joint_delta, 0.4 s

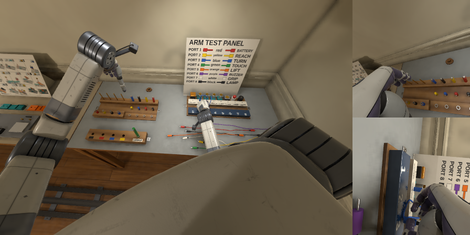R joints -6 -3 21 97 -29 -35 -28, 471 -462 50, 9 -76 -65, 100 9 3, 4, tips 18 33 105, 18 61 106, 6 44 73, -10 40 64, -21 39 58. L joints 64 7 -53 88 25 -99 53, 625 -13 356, 0 0 -100, -100 0 0, 96, tips 15 12 123, 21 -106 124, 4 -106 125, -13 -107 122, -28 -104 102. Torso joints 843. Base. Camera 112 -33 741, 48 -25 -84, -46 -89 0

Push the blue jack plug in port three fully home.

R517490508461430508568504t500497501i500502502m500500502r500500501l500500501 B500500500
